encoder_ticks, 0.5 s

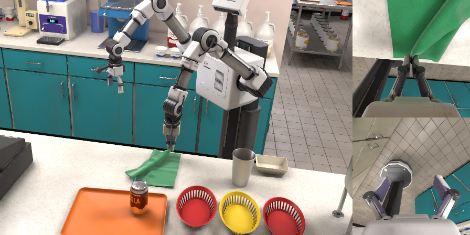R joints 146 5 102 -6 -44 2, 548 -281 1050, 0 0 -100, 0 -100 0, 96. L joints 134 -13 108 27 -30 35, 514 164 928, -5 -6 -100, 76 -65 0, 4. Torso joints 669. Camera 1460 1384 1904, -55 -69 -47, -80 60 6
3709,2110,3207,1974,1547,2068,96,3573,1898,3277,2351,1707,2444,4,669

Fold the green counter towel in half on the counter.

3709,2110,3207,1974,1547,2068,96,3575,1895,3294,2362,1723,2433,0,669
